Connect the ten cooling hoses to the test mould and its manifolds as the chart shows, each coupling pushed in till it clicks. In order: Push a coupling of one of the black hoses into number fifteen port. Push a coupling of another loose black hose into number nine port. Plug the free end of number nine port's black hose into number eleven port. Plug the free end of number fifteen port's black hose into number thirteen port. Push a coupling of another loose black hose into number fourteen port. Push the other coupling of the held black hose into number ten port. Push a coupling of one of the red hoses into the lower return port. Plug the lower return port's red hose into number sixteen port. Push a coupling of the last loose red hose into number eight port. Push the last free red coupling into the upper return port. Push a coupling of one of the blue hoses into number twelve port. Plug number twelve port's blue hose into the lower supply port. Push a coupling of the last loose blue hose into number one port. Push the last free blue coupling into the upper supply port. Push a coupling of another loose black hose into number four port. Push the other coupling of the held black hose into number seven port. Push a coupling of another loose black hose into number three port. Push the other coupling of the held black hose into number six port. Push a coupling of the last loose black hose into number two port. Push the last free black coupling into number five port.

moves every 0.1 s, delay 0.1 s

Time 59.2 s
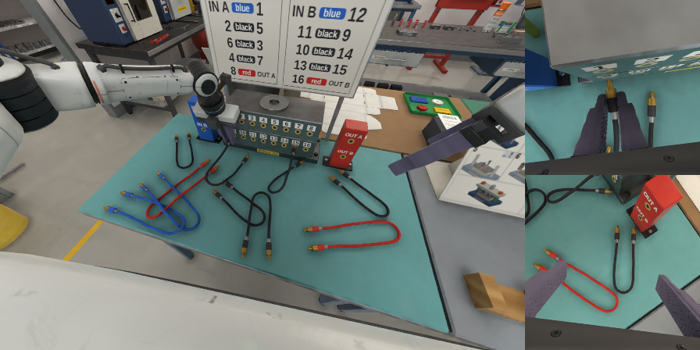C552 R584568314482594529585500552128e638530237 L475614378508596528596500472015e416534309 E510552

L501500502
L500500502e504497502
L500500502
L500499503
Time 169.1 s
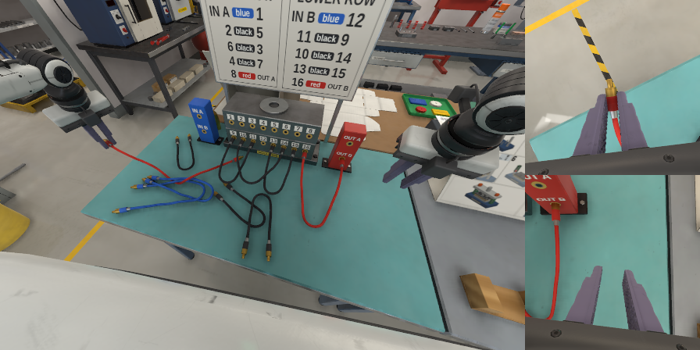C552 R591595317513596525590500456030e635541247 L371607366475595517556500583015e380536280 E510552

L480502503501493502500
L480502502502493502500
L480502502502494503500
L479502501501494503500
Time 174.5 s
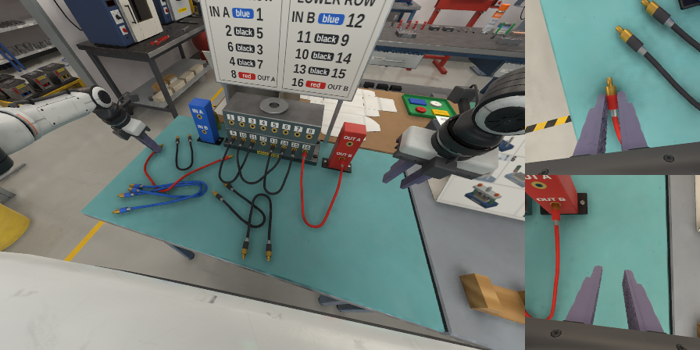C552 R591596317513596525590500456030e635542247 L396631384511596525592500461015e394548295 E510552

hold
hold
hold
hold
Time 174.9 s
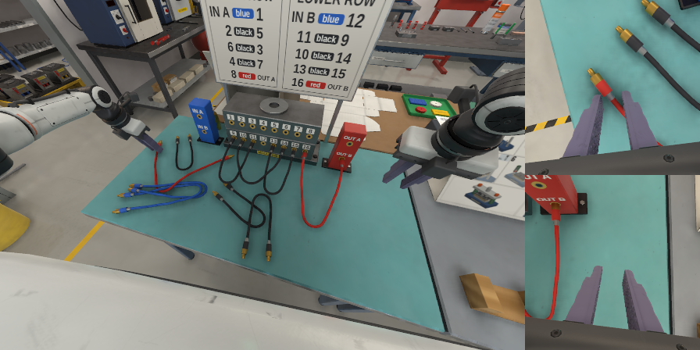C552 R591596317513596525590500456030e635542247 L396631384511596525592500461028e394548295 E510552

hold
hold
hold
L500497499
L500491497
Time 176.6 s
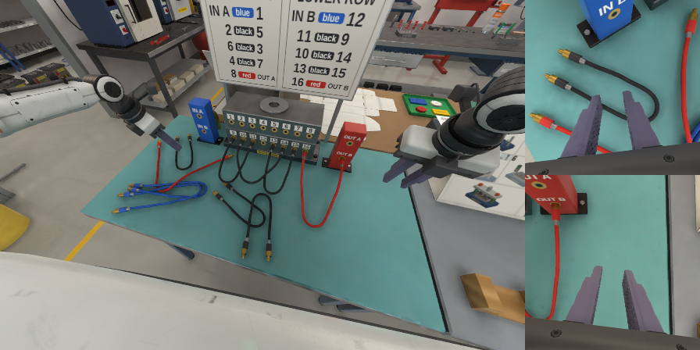C552 R591595317513596525590500456030e635542247 L428618374523594526574501433030e386541288 E510552

L539499492502512498500
L538498492502511498500
L538498491501511497500e507499508
L539499491501511497500
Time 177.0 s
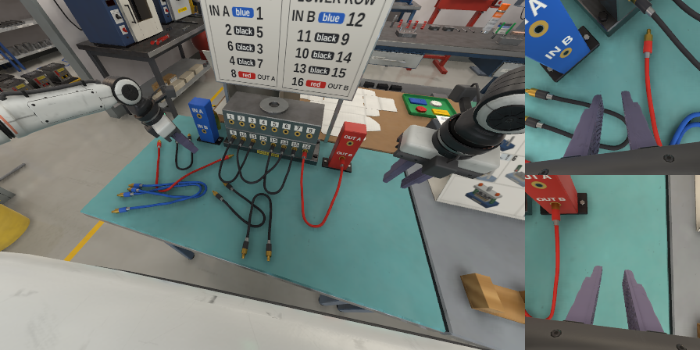C552 R591595317513596525590500456030e635542247 L445617371530592524562500421027e389542291 E510552

L535498492501510498500
L530499494501509498500
L521499496501506498500
L513500497501503499500
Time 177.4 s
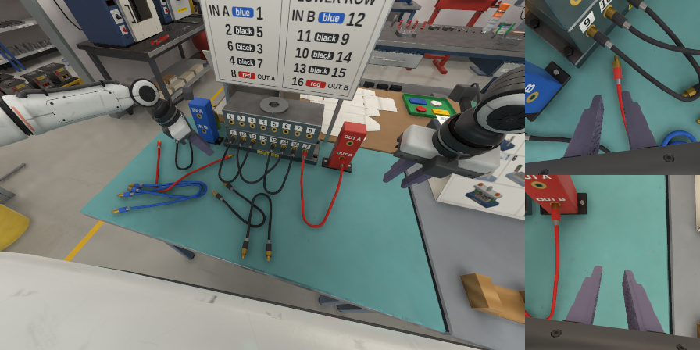C552 R591595317513596525590500456030e635542247 L459617368536591520549500413027e392542294 E510552

hold
hold
L500500500
hold
hold
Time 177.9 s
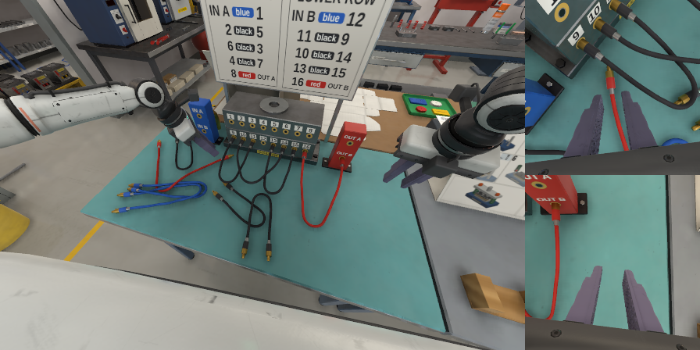C552 R591595317513596525590500456030e635542247 L461617367537591520548500412027e392542294 E510552

L500502500
L501504501
L502507502
L504510503499501501500
L505513504
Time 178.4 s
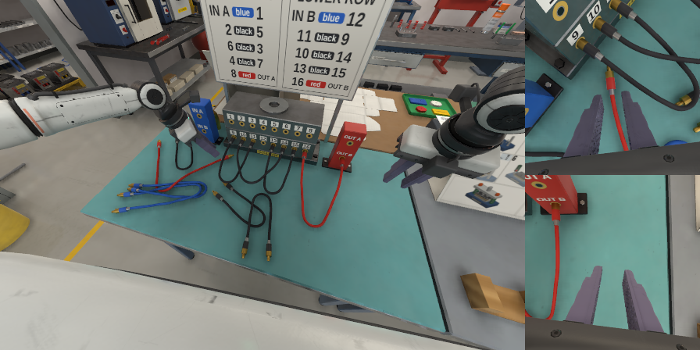C552 R591595317513596525590500456030e635542247 L462619368537591520548500412027e394544296 E510552

L505514503
L504513503
L504510503500500501500
L503507502
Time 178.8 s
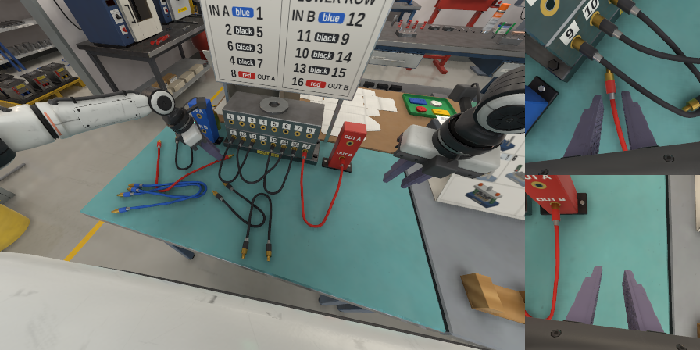C552 R591595317513596525590500456030e635542247 L464625369536591519547500412027e397546298 E510552

L502505500
L500502500e501497501
hold
hold
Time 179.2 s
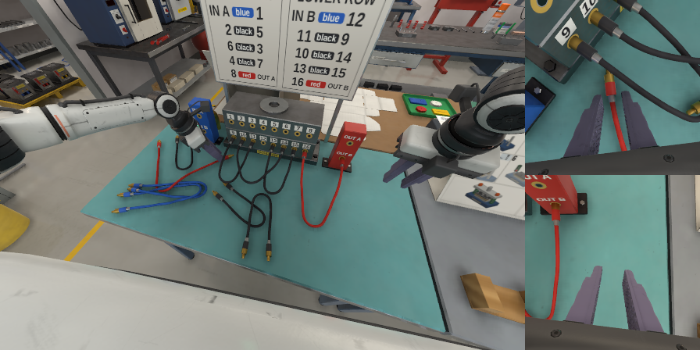C552 R591595317513596525590500456030e635542247 L465627369536592519547500412027e398546298 E510552

hold
L502502501
L505504502
L508507504
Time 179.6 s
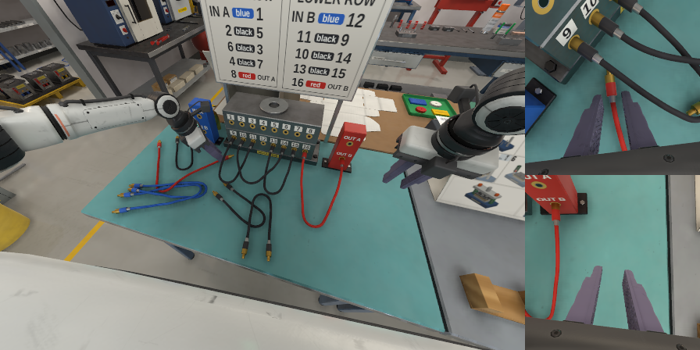C552 R591595317513596525590500456030e635542247 L465627370536591519547500412027e399546299 E510552

L511508505
L509506504
L505504503
L502503502
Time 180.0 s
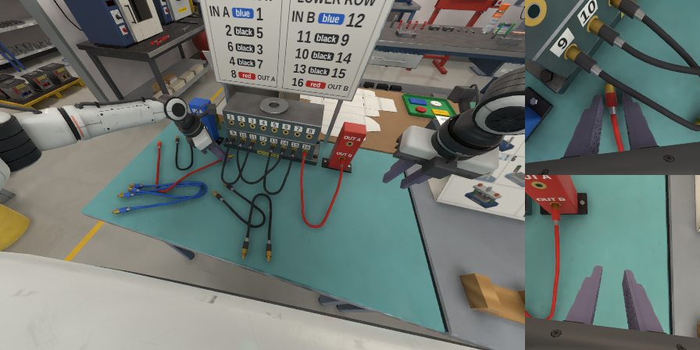C552 R591595317513596525590500456030e635542247 L469630371536592519547500412027e402548301 E510552

L502503501
L502503501
L501503501
hold
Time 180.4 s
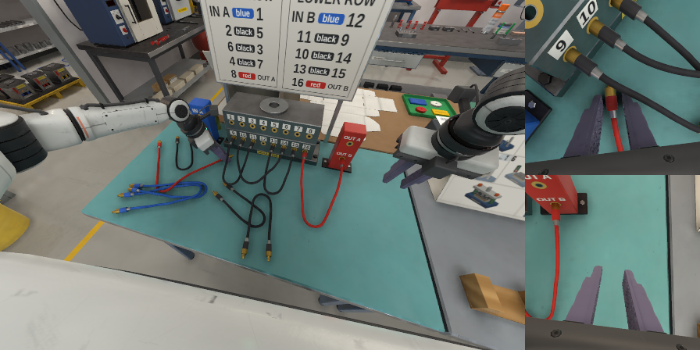C552 R591595317513596525590500456030e635542247 L470631372536591519547500412027e403549302 E510552

hold
hold
L501502501500500500473
hold
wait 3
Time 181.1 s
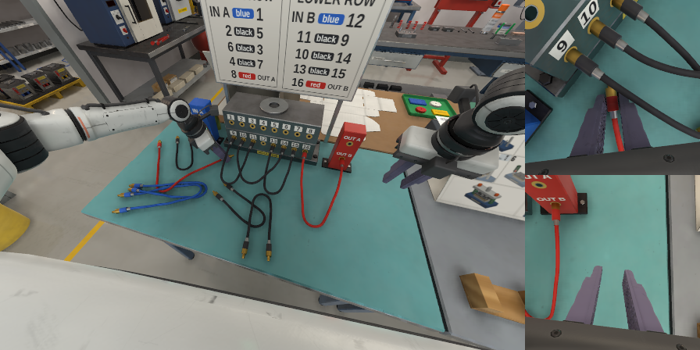C552 R591595317513596525590500456030e635542247 L470631372536591519548500412015e403549302 E510552

hold
hold
hold
L500502499
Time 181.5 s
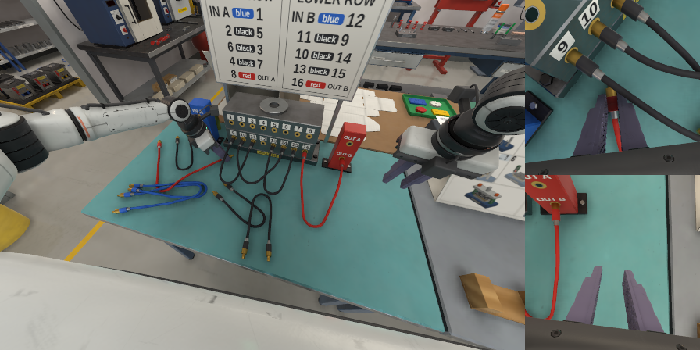C552 R591595317513596525590500456030e635542247 L470631372536591519548500412015e403549302 E510552

L497501498
L493500496
L486497494500499500500
L480494492500498500500
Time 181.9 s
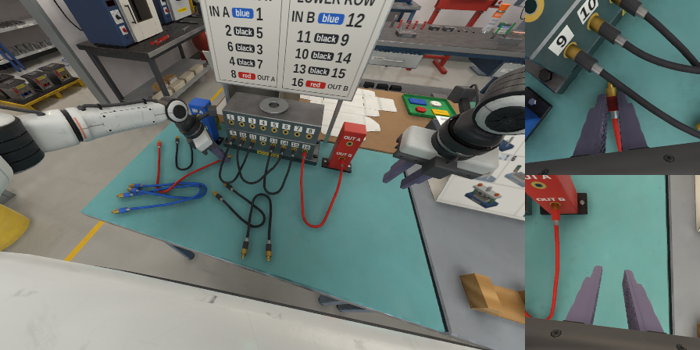C552 R591596317513596525590500456030e635542247 L467631371535591519548500412015e400548300 E510552

L477491490500498500500
L477489488500498500500
L479485486
L482482485500500499500
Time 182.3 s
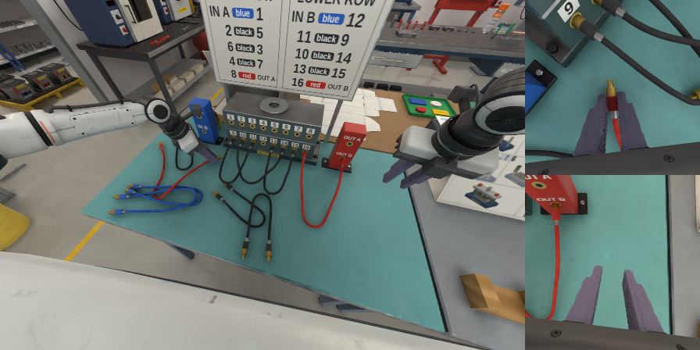C552 R591595317513596525590500456030e635542247 L457626366535591521551501414015e391546293 E510552

L485480485
L486479484499501499500
L487479483
L488479484500501499500
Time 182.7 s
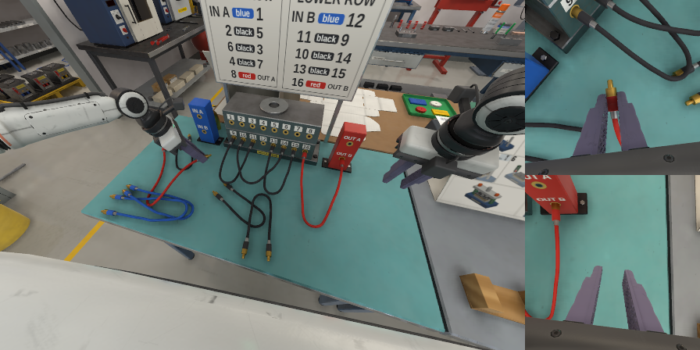C552 R591595317513596525590500456030e635542247 L450617359536591521550500413015e383542284 E510552

L488479484
L488479485500502499500
L488478485
L487478484500501500500
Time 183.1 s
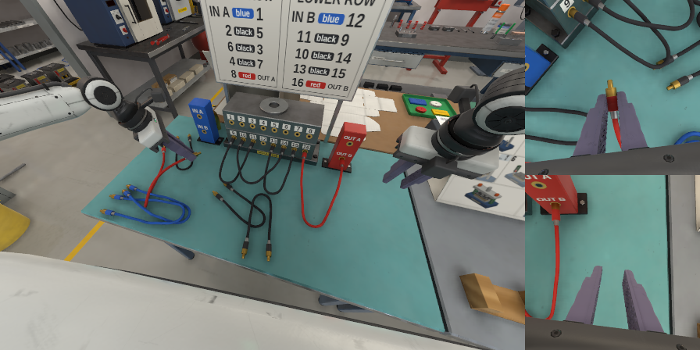C552 R591595317513596525590500456030e635542247 L445607352538590521548500412015e378540276 E510552

L487478484500501499500
L487480484500502499500
L487482483500503499500
L487482481500504498500
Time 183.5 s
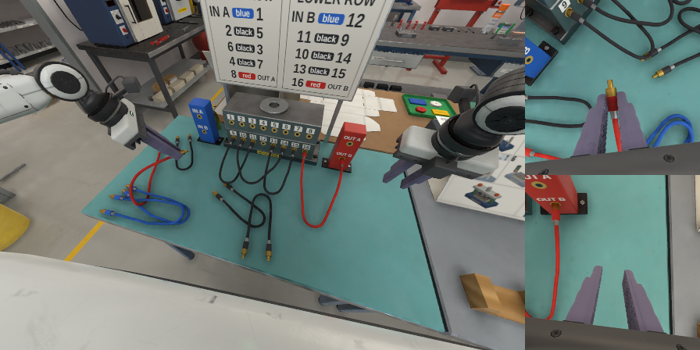C552 R591595317513596525590500456030e635542247 L439598345539590520546500411015e373538267 E510552

L486483479501505498500
L486483479501505499500
L487483479500504499500
L487483479500504498500
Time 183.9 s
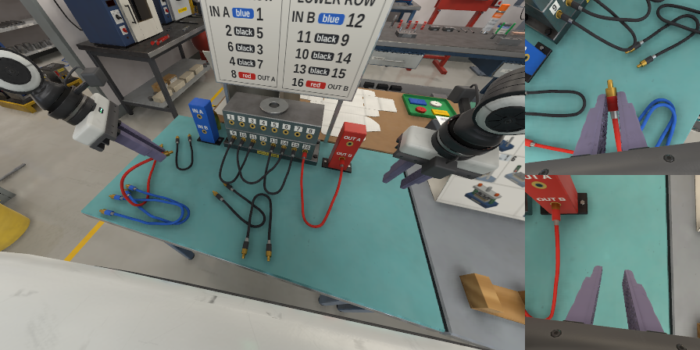C552 R591595317513596525590500456030e635542247 L433591335543588519540500408015e370537257 E510552

L486484479500504498500
L486484479500504498500
L487485482500504499500e497503483
L489487485500504499500
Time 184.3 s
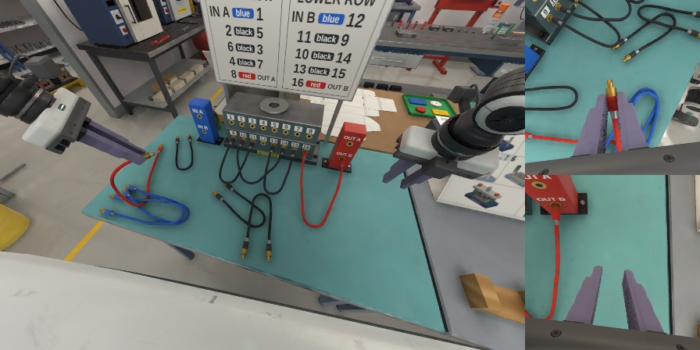C552 R591595317513596525590500456030e635542247 L427583327546587517534500406015e368537247 E510552

L493491490
L496495495500501499500
L498498498500501500500
hold
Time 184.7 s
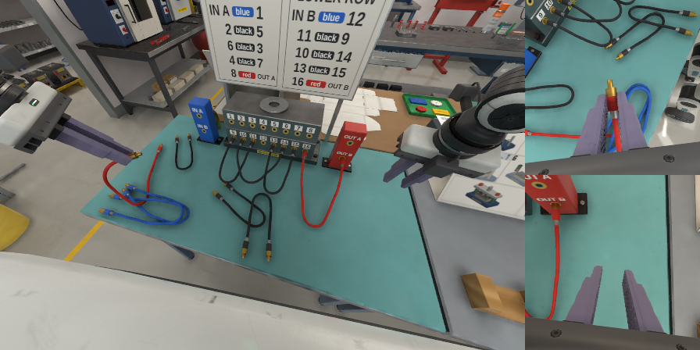C552 R591595317513596525590500456030e635541247 L425580323548587516532500405015e367537244 E510552

hold
hold
hold
hold
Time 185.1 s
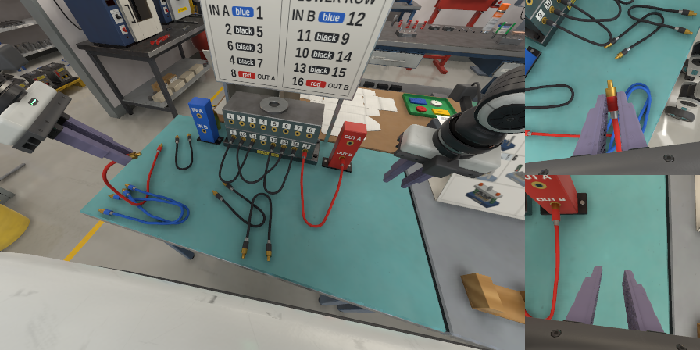C552 R591595317513596525590500456030e635541247 L425580324547587516532500405015e368537244 E510552

hold
L499497501
L499493502500500499500
L499487504501500498500
L499481505501500497500
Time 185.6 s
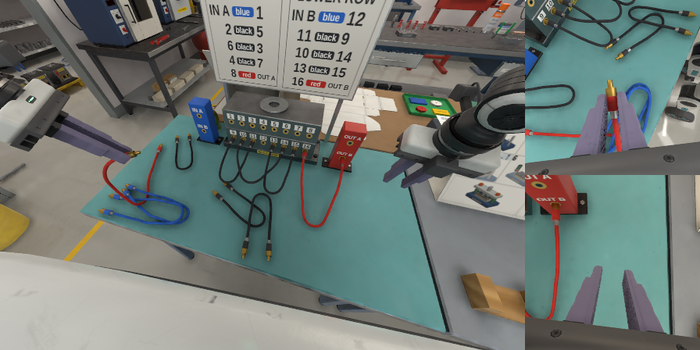C552 R591595317513596525590500456030e635541247 L425578324548586516532500405015e368537245 E510552

L498477506501500496500
L497475507501500496500
L497474508501500496500
L497473508502500496500
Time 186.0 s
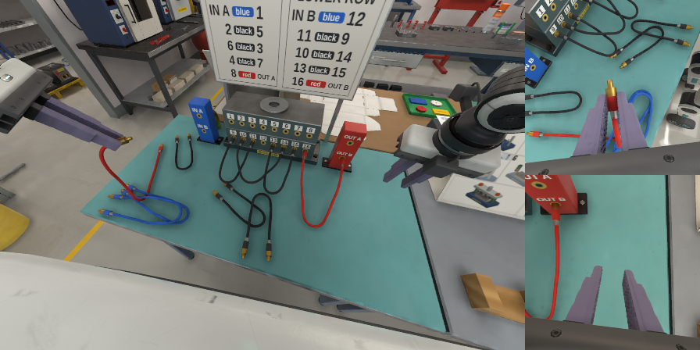C552 R591595317513596525590500456030e635541247 L424568327553583517532500405015e368537248 E510552

L498474508502500495500
L498474508501500495500
L498473508501500496500
L499474507502500496500
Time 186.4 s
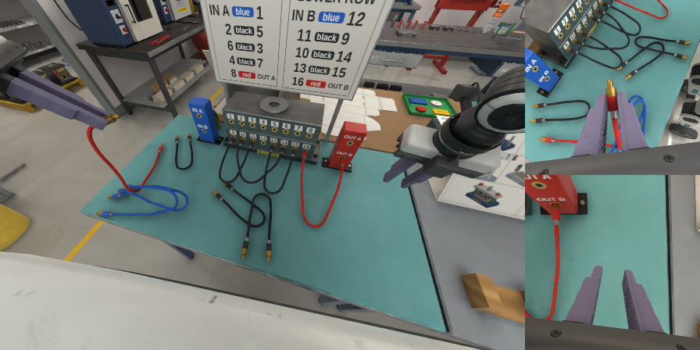C552 R591595317513596525590500456030e635541247 L423556331559579519531499405015e369536253 E510552

L499476506502500496500
L498479505501500497500
L499485504
L500492502500500499500
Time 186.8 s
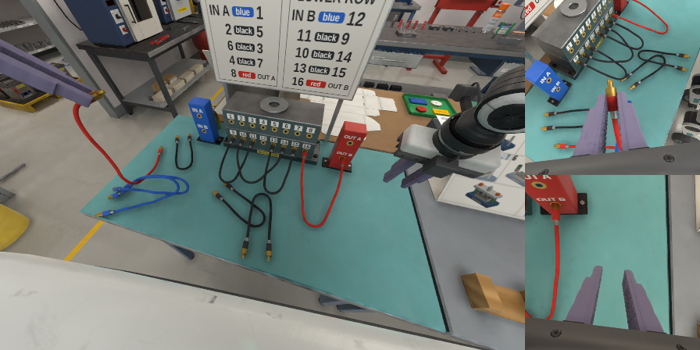C552 R591595317513596525590500456030e635541247 L422546333563575520531500405015e370535257 E510552

L500496501
hold
L500500500
hold
